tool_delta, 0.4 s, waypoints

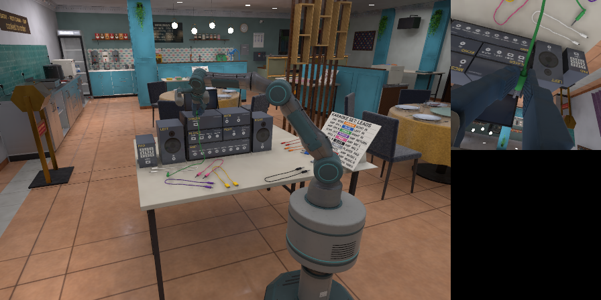R -164 343 1452, -16 80 58, -97 0 -26, 11. Base. Camera 1511, 0 36 93, 100 1 0

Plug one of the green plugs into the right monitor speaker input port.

R383437415496480495489
